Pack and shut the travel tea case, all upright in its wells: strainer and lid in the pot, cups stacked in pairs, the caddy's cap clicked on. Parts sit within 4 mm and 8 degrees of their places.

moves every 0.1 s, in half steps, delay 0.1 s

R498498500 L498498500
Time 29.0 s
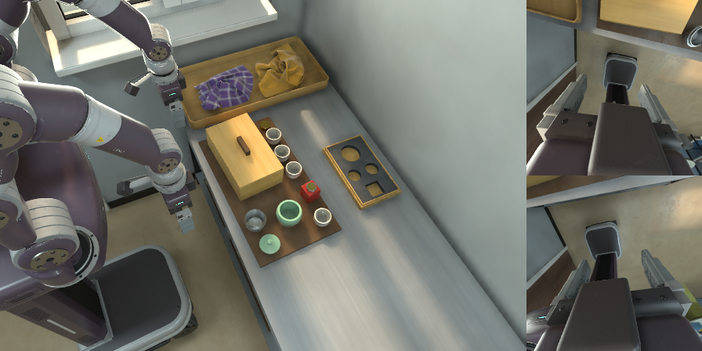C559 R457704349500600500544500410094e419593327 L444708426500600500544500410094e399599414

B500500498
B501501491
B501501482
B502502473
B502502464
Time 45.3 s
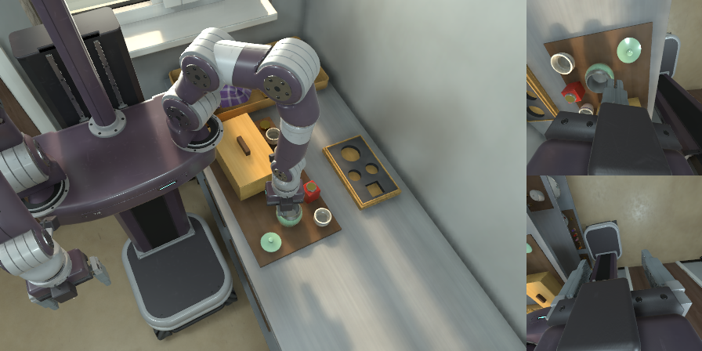C559 R412704304500600500411500454094e389593341 L520747373500600500400500490003e515620376

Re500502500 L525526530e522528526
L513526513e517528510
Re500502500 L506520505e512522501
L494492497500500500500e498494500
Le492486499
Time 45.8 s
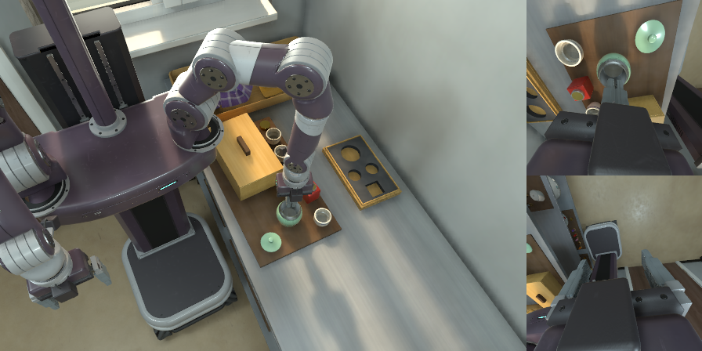C559 R412704304500600500411500454094e389593341 L526753382500600500400500490003e522627383

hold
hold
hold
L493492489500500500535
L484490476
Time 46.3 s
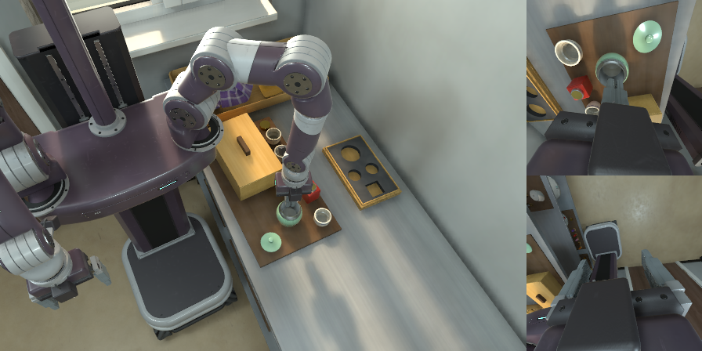C559 R412704304500600500411500454094e389592341 L525752381500600500400499490003e521625383

L474504459
L465526447
L457542438
L455550438
L466552451
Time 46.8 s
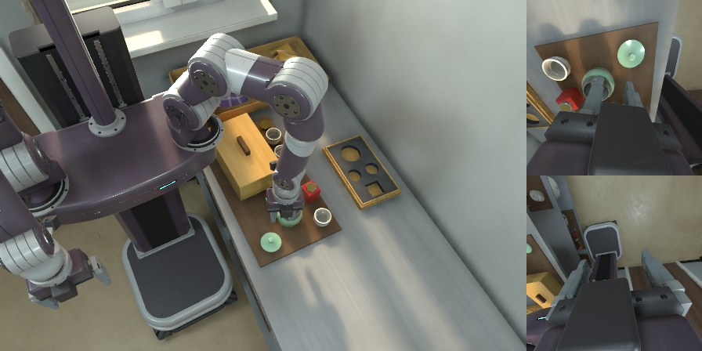C559 R412704304500600500411500454094e389592341 L518756369500600500400500490038e517629369

L477550466498500498500
L487542483
L493534493
L494528499
L496524502
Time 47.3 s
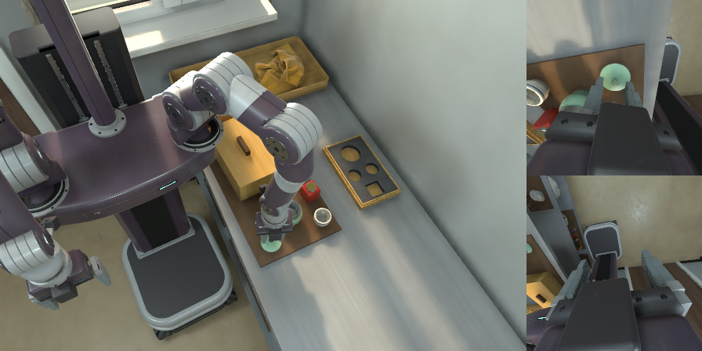C559 R412704304500600500411500454094e389592341 L512769360500600500400501490038e516642357

L498514502
hold
hold
hold
L498498502500500500471
hold
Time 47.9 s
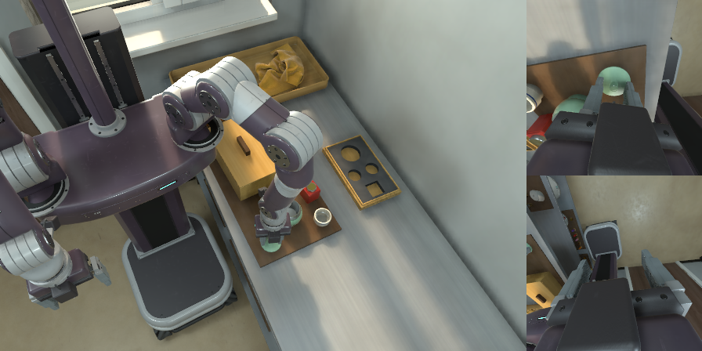C559 R412704304500600500411500454094e389592341 L512772360501600500400501490038e517645357

hold
hold
L500490500
L502474500500500500495
L502454502
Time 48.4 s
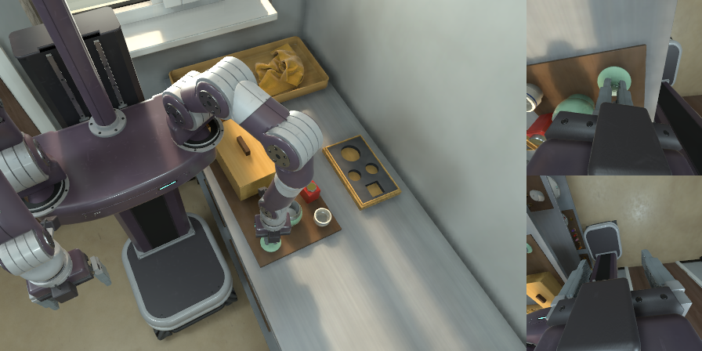C559 R412704304500600500411500454094e389592341 L512772360500600500400500490014e517645357

L502434504
L507418513
L516412528
L528422547
Re500502500 L540448564e518452568
